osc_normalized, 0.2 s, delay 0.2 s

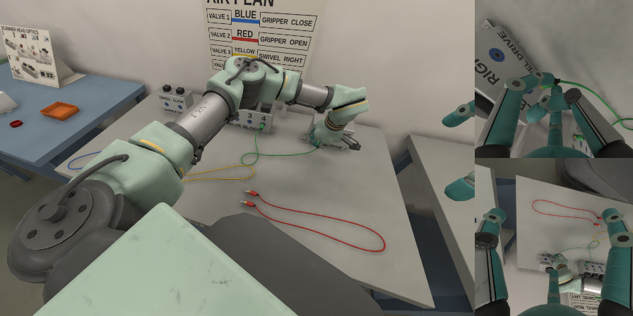R 363 -122 385, 0 0 -100, 0 100 0, 142, tips 0 -82 147, 71 41 147, -71 41 147. L 648 76 63, 32 10 -94, -90 -28 -33, 19, tips 0 -28 101, 12 -1 143, -12 -2 144. Base. Head 36 49. Camera 89 46 536, 52 39 -76, 59 -80 0

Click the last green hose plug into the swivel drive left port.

[0.000, 0.000, 0.000, 0.000, 0.000, 0.000, -1.00, 0.000, 0.000, 0.000, 0.000, 0.000, 0.000, 0.000, 0.000, 0.000, 0.048, 0.015, 0.001, 0.000, 0.000, 0.000, 0.95, 0.000, 0.000, 0.000, 0.000, 0.000, 0.000, 0.000, 0.000, 0.000, 0.000, 0.000, 0.000, 0.000, 0.000]
